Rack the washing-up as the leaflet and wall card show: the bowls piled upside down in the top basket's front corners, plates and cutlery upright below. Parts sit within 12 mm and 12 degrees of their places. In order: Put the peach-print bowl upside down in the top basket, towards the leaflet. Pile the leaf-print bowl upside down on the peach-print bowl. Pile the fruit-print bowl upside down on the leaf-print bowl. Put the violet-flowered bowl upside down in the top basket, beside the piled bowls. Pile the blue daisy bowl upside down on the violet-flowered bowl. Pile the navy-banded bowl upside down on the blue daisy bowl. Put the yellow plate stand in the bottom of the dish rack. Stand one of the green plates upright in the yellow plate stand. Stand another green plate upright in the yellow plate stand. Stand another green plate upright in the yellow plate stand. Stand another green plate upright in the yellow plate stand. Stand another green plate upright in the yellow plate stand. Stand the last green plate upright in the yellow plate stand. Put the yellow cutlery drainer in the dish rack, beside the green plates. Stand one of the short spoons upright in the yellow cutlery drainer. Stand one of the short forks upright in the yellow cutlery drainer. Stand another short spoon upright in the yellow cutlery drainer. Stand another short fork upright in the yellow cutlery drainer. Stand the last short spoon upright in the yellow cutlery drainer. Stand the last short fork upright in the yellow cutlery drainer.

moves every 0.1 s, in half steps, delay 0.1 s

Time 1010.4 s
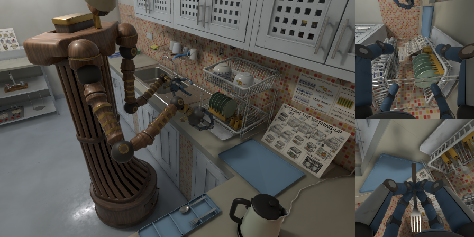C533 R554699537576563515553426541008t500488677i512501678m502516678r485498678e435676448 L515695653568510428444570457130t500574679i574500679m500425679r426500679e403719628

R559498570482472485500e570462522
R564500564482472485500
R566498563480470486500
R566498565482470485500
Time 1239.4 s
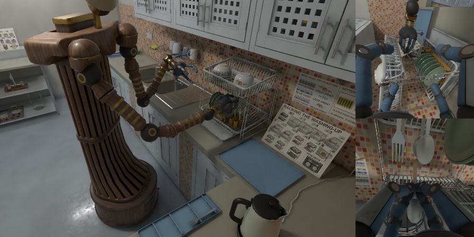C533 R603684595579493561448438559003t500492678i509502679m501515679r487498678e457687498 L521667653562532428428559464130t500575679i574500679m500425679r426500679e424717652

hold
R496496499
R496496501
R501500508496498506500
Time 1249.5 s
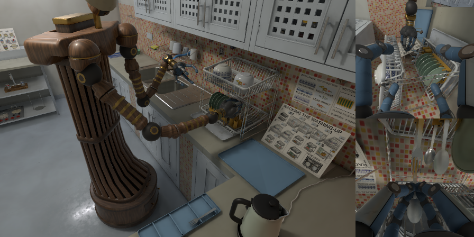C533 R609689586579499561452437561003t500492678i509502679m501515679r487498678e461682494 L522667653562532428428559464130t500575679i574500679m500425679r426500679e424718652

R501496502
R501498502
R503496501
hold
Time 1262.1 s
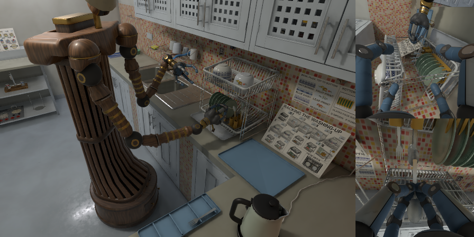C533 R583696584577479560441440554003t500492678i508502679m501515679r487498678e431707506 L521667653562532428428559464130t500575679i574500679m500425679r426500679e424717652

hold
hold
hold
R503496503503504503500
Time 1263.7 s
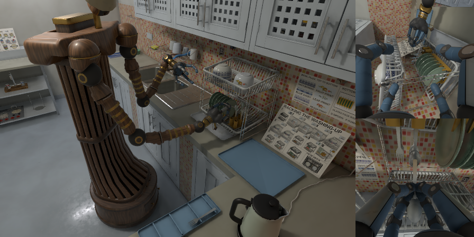C533 R589696587579478558444436553003t500492678i508502679m501515679r487498678e436705510 L522667653562532428428559464130t500575679i574500679m500425679r426500679e424718652

R508496504
R505496502
R504494501
R504496501
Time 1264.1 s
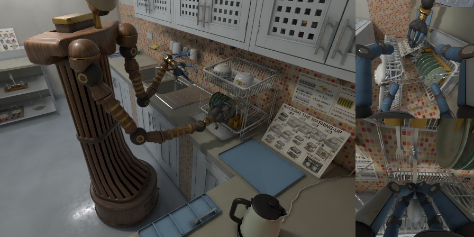C533 R591695588579478558444436553003t500492678i508502679m501515679r487498678e438704511 L522667653562532428428559464130t500575679i574500679m500425679r426500679e424718652

R503498501
R501498502
R501496502
hold
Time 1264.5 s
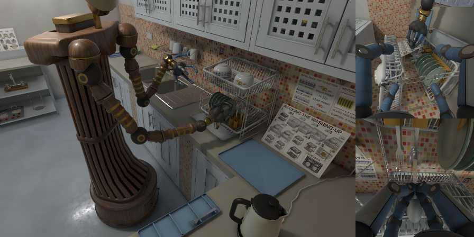C533 R592695589579478558444436553003t500492678i508502679m501515679r487498678e439703512 L522667653562532428428559464130t500575679i574500679m500425679r426500679e424718652

R500498500
hold
R498498501
hold
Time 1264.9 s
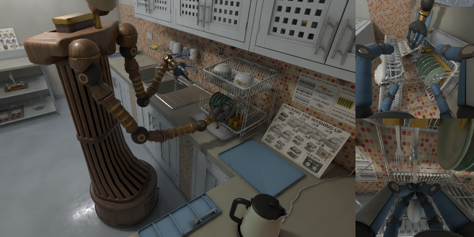C533 R593695589579479558444436553003t500492678i508502679m501515679r487498678e439703513 L522667653562532428428559464130t500575679i574500679m500425679r426500679e424718652

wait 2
R499496498
R501496497
R500496500
hold
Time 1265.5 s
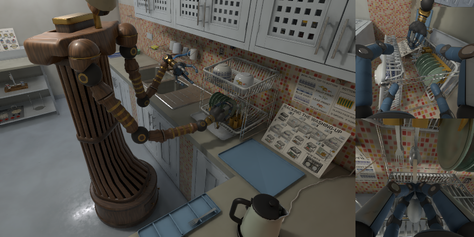C533 R593695589579479558444436553003t500492678i508502679m501515679r487498678e440702513 L522667653562532428428559464130t500575679i574500679m500425679r426500679e424718652

hold
R497498499
hold
hold
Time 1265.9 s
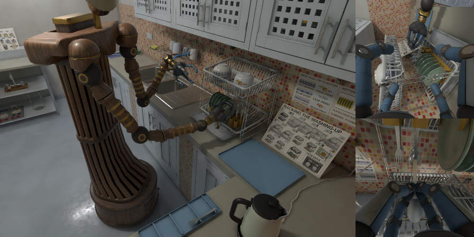C533 R593695589579479558444436553003t500492678i508502679m501515679r487498678e440702513 L521667653562532428428559464130t500575679i574500679m500425679r426500679e424718652

hold
R488496491498500501500
R480496486497500503500
R479496484494500506500
R480494486491498510500
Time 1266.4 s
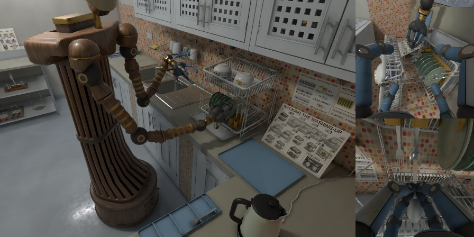C533 R591695588579481558445436554003t500492678i508502679m501515679r487498678e438703507 L522667653562532428428559464130t500575679i574500679m500425679r426500679e424718652

R480494486491498512500
R481496488490498512500
R485500493488498513500
R492502495488498515500
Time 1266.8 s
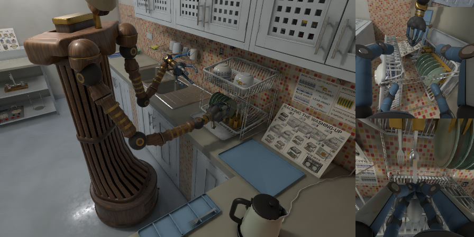C533 R587695586580492559451436559003t500492678i508502679m501515679r487498678e442696489 L521667653562531428428559464130t500575679i574500679m500425679r426500679e424717652

R495502498489498517500
R499504498488498519500
R503504501486498520500
R505502502484498521500e577382455
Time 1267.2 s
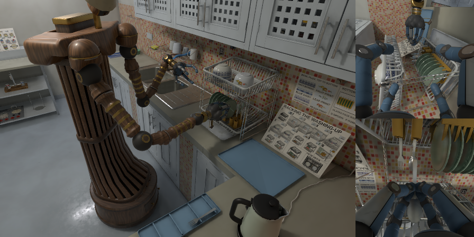C533 R587697585580508559459435564003t500492678i508502679m501515679r487498678e456676472 L522667653562531428428559464130t500575679i574500679m500425679r426500679e424718652

R503502503485498523500
R503502503485498524500e574374482
R505502502485498523500
R508504505484500521500
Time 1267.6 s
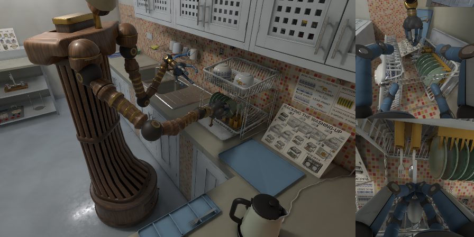C533 R588699586577527558469436570003t500492678i508502679m501515679r487498678e470652468 L522667653562532428428559464130t500575679i574500679m500425679r426500679e424718652

R511506507486500520500
R510506509488500519500
R509504507489500517500
R506500504491498512500
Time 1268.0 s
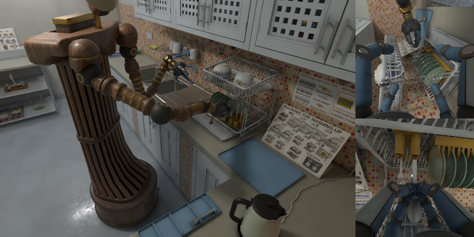C533 R591702588572543555478439576003t500492678i508502679m501515679r487498678e481631474 L522667653562532428428559464130t500575679i574500679m500425679r426500679e424718652

hold
hold
hold
R497496499
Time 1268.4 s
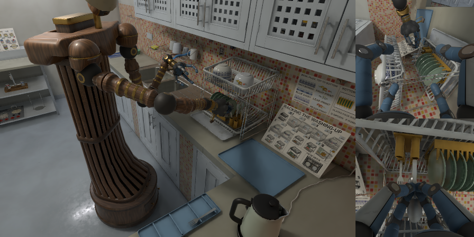C533 R591702588570547554480441578003t500492678i508502679m501515679r487498678e482627475 L521667653562532428428559464130t500575679i574500679m500425679r426500679e424718652

R497498499
R500506500
R503516501498500501500
R503518503496498506500
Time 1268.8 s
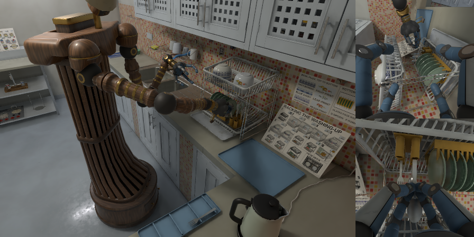C533 R592703588570547554480441578003t500492678i508502679m501515679r487498678e483627477 L521667653562532428428559464130t500575679i574500679m500425679r426500679e424718652

R506516504493498509500
R508516504493500511500
R506516504493500511500
R504518501495500508500
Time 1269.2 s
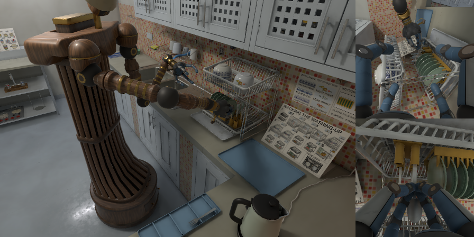C533 R594708589566554552483443580003t500492678i508502679m501515679r487498678e487619485 L522667653562532428428559464130t500575679i574500679m500425679r426500679e424718652

R504520501496500506500
R503518501
R503516501497500503500
R500516500
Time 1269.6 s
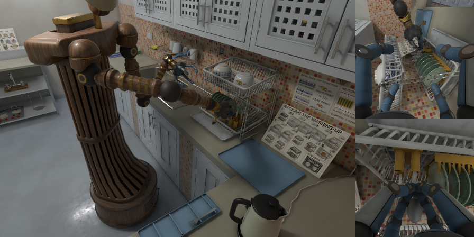C533 R595713590564558551485444582003t500492678i508502679m501515679r487498678e489617490 L522667653562532428428559464130t500575679i574500679m500425679r426500679e424718652

R501512502498502501500
R498508501
R497502499498500501500
hold
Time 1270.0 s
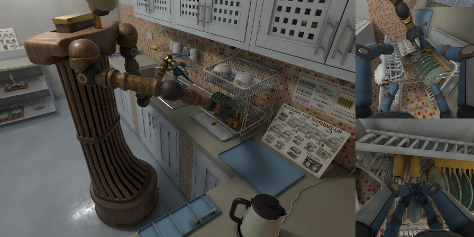C533 R596716590563559550486445583003t500492678i508502679m501515679r487498678e489618492 L522667653562532428428559464130t500575679i574500679m500425679r426500679e424718652

hold
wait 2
Rt500511493i480498487m499481489r516502490
Rt500500497i494498493m499492494r506502495
Rt500488500i512498500m499506499r492502500
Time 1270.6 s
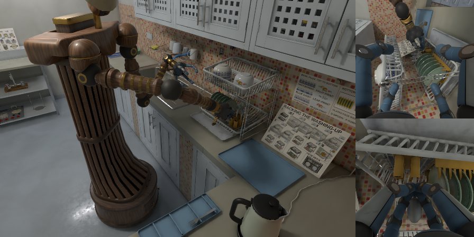C533 R596716590563560550486446583004t500491678i508502679m501515679r487498678e489617492 L522667653562532428428559464130t500575679i574500679m500425679r426500679e424718652

Rt500483501i520498501m499512500r487502501
Ri516499501m499513501r486503502
hold
Rt500497500m500504501r496501501
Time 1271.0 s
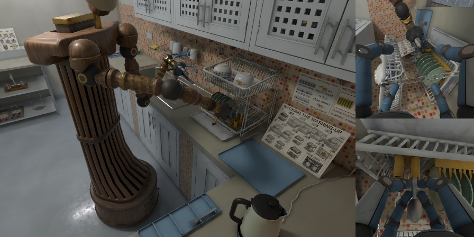C533 R596716590563560550486446583031t500475679i525500679m500525678r475500678e489617492 L522667653562532428428559464130t500575679i574500679m500425679r426500679e424718652

hold
Ri501500500m500499500r501500500
R497496499
hold
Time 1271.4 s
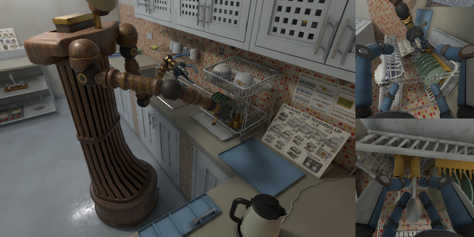C533 R596716590563560550486446583034t500473679i526500679m500527679r473500679e489617492 L522667653562532428428559464130t500575679i574500679m500425679r426500679e424718652

hold
R495500498
R488502491
R483502487
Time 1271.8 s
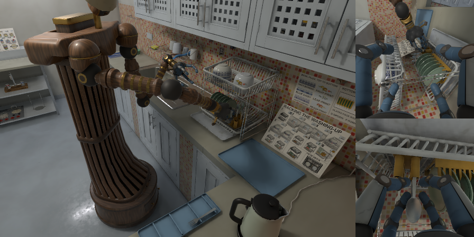C533 R595716590563560550486446583034t500473679i527500679m500527679r473500679e489617491 L522667653562532428428559464130t500575679i574500679m500425679r426500679e424718652

R481502488
R482502492502500499500
R484500491502502499500
R485500493504506499500
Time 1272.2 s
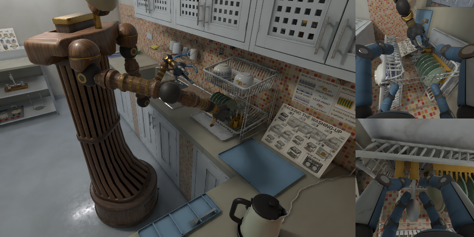C533 R592717587564559550487445583034t500473679i527500679m500527679r473500679e487620486 L521667653562532428428559464130t500575679i574500679m500425679r426500679e424718652

R485496495508508497500
R485492493509512495500
R485490493509514495500
R487490494507510495500
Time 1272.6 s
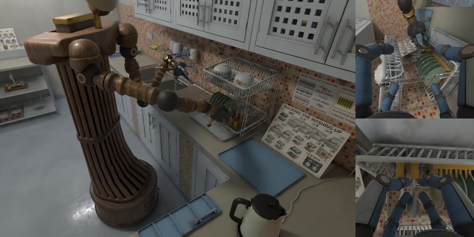C533 R589716586569555547492441580034t500473679i527500679m500527679r473500679e483629479 L521667653562532428428559464130t500575679i574500679m500425679r426500679e424718652

R492492496505506496500
hold
hold
hold
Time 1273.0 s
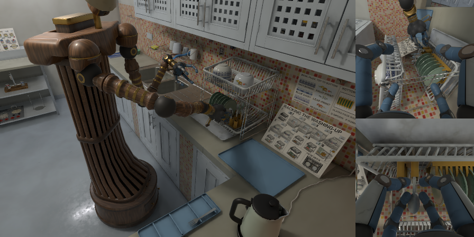C533 R588715586571553546493440579034t500473679i527500679m500527679r473500679e482632478 L522667653562532428428559464130t500575679i574500679m500425679r426500679e424718652

hold
Rt500502500i498500500m500498500r502500500
Rt500508500i492500500m500493500r508500500
Rt500512500i488500500m500488500r512500500
Rt500507500i493500500m500493500r507500500
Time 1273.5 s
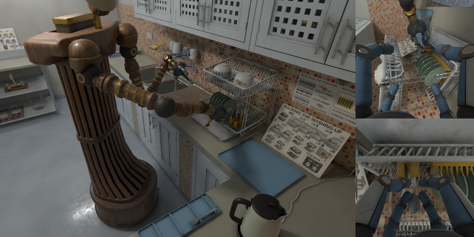C533 R588715586571553546493439579022t500480679i521500679m500522679r479500679e482633477 L521667653562532428428559464130t500575679i574500679m500425679r426500679e424718652

Rt500505497i491500496m500491496r509500496
Rt500502500i498500500m500498500r503500500
Rt500503499i495500498m500495498r505500498
Rt500509496i487500493m500487493r514500493
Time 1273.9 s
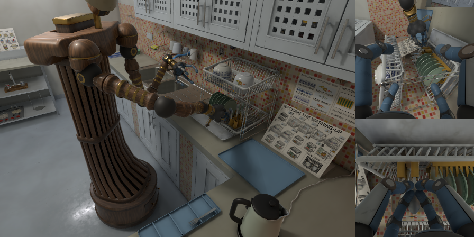C533 R588715586571553546493440579010t500485678i515500678m500515678r485500678e482633477 L522667653562532428428559464130t500575679i574500679m500425679r426500679e424718652

Rt500500501i500500501m500500501r500500501
Rt500501500i497500499m500498499r503500499
Rt500508495i488500493m500488493r513500492
Rt500501500i501500500m499500500r501500500
Rt500506497i492500495m500492495r509500495
Rt500511494i484500490m500483490r517500490
Rt500499501i502500502m500502502r497500502
R502496499t500501499i499500499m500498499r503500498
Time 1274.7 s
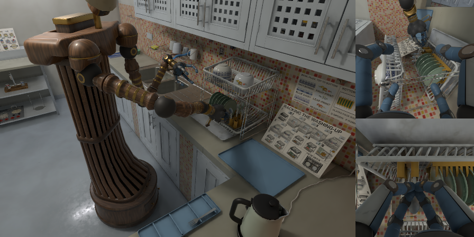C533 R588715586571553546493440579003t500488677i511500676m500511677r490500677e482633477 L522667653562532428428559464130t500575679i574500679m500425679r426500679e424718652

R509494501t500507496i491500495m500491495r510500494
R510492505t500499500i502500501m500501501r498500501
R511492507t500499501
R511494507497498499500
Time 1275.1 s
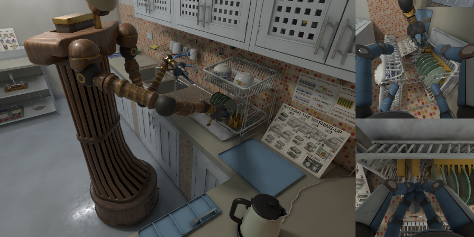C533 R591714587571553546493439579007t500486678i513500678m500513678r488500678e483631480 L522667653562532428428559464130t500575679i574500679m500425679r426500679e424718652

R508494505
R508494504500500500500
R508496504
R506498504
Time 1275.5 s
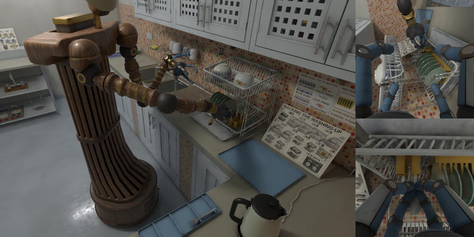C533 R593714588571553546493440580008t500486679i514500678m500514679r487500679e484630483 L521667653562532428428559464130t500575679i574500679m500425679r426500679e424718652

R504498505
R506496504e505496515
R506496504e506494517
R504498505e506498517
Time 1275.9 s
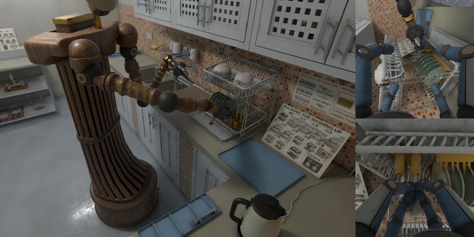C533 R595713590571553546493440580008t500486679i514500678m500514679r487500679e485629485 L522667653562532428428559464130t500575679i574500679m500425679r426500679e424717651

R504500505e506502517
R503500503e505502515
R503498503e505500515
hold
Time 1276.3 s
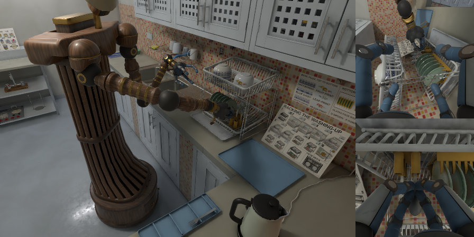C533 R597714591571553546493440580008t500486679i514500678m500514679r487500679e486629487 L522667653562532428428559464130t500575679i574500679m500425679r426500679e424718652

hold
hold
R500498500
hold
R501498502
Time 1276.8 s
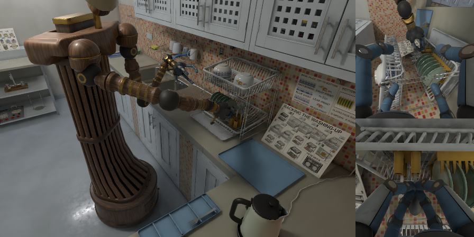C533 R597714591571553546493440580008t500486679i514500678m500514679r487500679e486629488 L521667653562532428428559464130t500575679i574500679m500425679r426500679e424718652

R503498501
R503498501
hold
R498496501
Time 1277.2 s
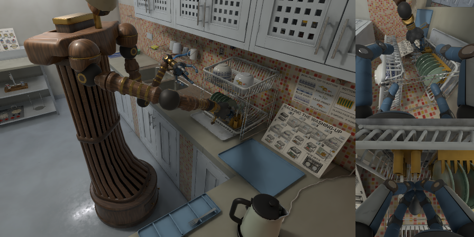C533 R598714592571553546493440580008t500486679i514500678m500514679r487500679e487629489 L522667653562532428428559464130t500575679i574500679m500425679r426500679e424718652

R498496501
hold
hold
R498498501
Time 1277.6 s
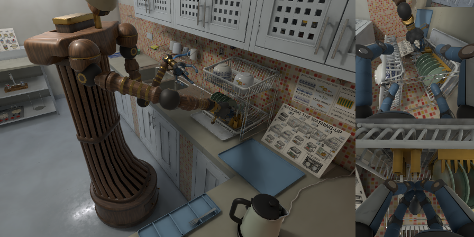C533 R598714592571553546493440580008t500486679i514500678m500514679r487500679e487629489 L521667653562532428428559464130t500575679i574500679m500425679r426500679e424718652

R500498500
hold
hold
hold
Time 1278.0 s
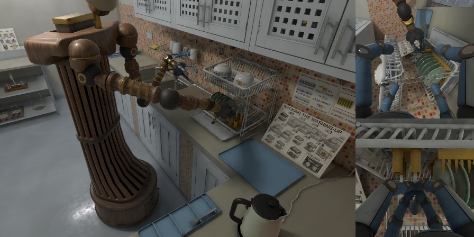C533 R599714592571553546493440580008t500486679i514500678m500514679r487500679e487629490 L521667653562532428428559464130t500575679i574500679m500425679r426500679e424718652

hold
R497496499
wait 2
R499498498
hold
R497498499
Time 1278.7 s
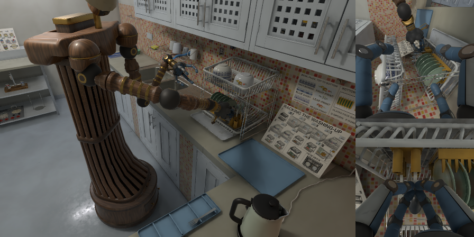C533 R599714592571553546493440580008t500486679i514500678m500514679r487500679e487628490 L522667653562532428428559464130t500575679i574500679m500425679r426500679e424718652

hold
hold
R494498496
R489498493
R476498487
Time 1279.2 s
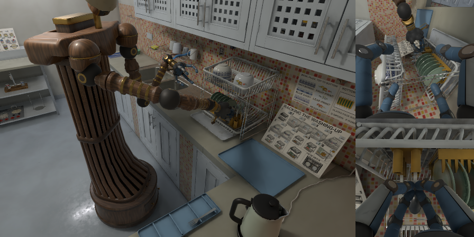C533 R598714592571553546493440580008t500486679i514500678m500514679r487500679e487629489 L522667653562532428428559464130t500575679i574500679m500425679r426500679e424718652

R465494481t500497500i503500500m500503500r496500500
R456480471t500491500i508500500m500508500r491500500
R447466466t500492500
R442460464
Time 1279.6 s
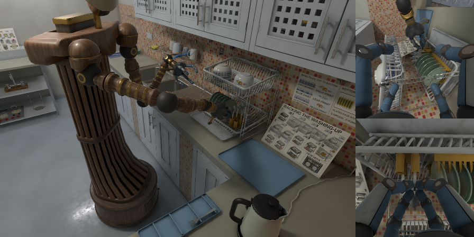C533 R589710586571553546493440580020t500479679i519500678m500519678r481500678e483627477 L522667653562531428428559464130t500575679i574500679m500425679r426500679e424718652

R445464467i503500501e481474447
R467478478e489482470
R489492493e497492492
Re501500502
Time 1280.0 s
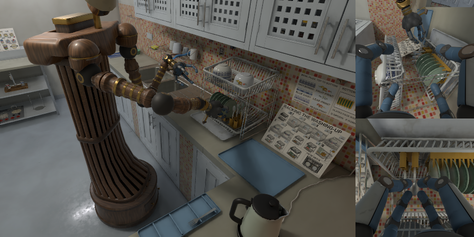C533 R581705581571553546493440580024t500478679i522500679m500522679r478500679e480624469 L521667653562532428428559464130t500575679i574500679m500425679r426500679e424718652

hold
hold
R481488454510514503500e477510461
R466482412517526506500
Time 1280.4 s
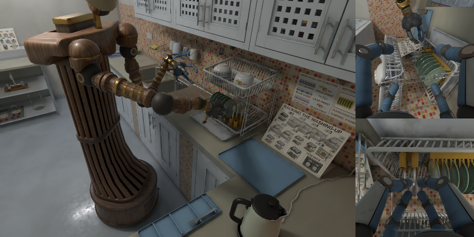C533 R580704578572553545497438578024t500478679i522500679m500522679r478500679e478625466 L522667653562532428428559464130t500575679i574500679m500425679r426500679e424718652

R461482397520530508500
R464484400520532508500
R467484403520532508500e437532431
R466484406520530508500e437526438
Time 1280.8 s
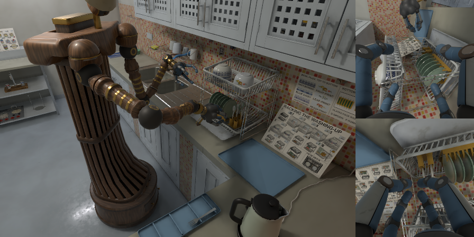C533 R573701555578552534519428566024t500478679i522500679m500522679r478500679e464632448 L521667653562532428428559464130t500575679i574500679m500425679r426500679e424717652

R463488405521532510500e431530438
R463490403521532510500e431532446
R466488406520532508500e434526452
R469486409518532508500
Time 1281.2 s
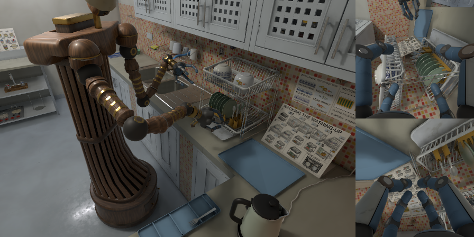C533 R565698534582553523538421548024t500478679i522500679m500522679r478500679e448638435 L521667653562531428428559464130t500575679i574500679m500425679r426500679e424717652

R469486409518530508500
R468486407521530510500e435516462
R470484405521532510500e438508465
R473486408521532510500e442508470
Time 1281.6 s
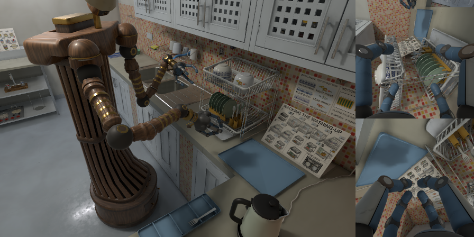C533 R559695513582556512552418525024t500478679i522500679m500522679r478500679e433641426 L521667653562532428428559464130t500575679i574500679m500425679r426500679e424717652

R474490411521530510500e444510474
R473496414521530510500e445510477
R473496414521530510500e446508479
R472494412521530510500e448504481
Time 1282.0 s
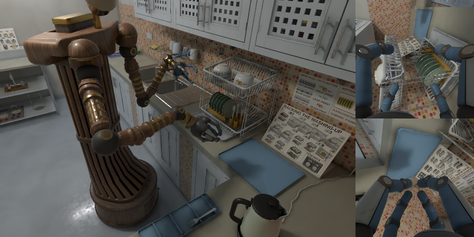C533 R553694493579561503561421498024t500478679i522500679m500522679r478500679e420643421 L521667653562532428428559464130t500575679i574500679m500425679r426500679e424717651

R472494412521528510500e449502482
R475494413522528509500e451500484
R477498415522528509500e457500488
R480500416521528510500e462500490
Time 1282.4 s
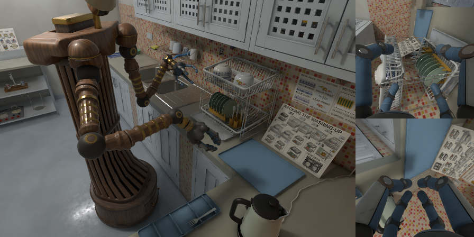C533 R547694473575566497563428471024t500478679i522500679m500522679r478500679e408643417 L521667653562532428428559464130t500575679i574500679m500425679r426500679e424718652

R481500418522528509500e468498493
R480502420523528511500e469498492
R481502424523528511500e476498494
R482504426521528511500e482500496
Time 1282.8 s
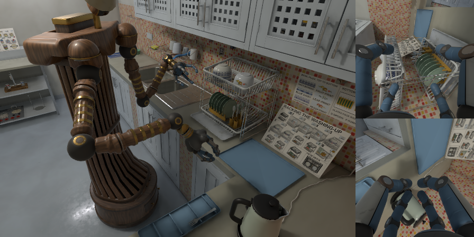C533 R543695455568573494559440446024t500478679i522500679m500522679r478500679e400643415 L521667652562532428428559464130t500575679i574500679m500425679r426500679e424718652

R484506431521528511500e487502498
R481512437521528511500e489502500
R483514440521528511500e491502499
R483514442521528511500e494504500
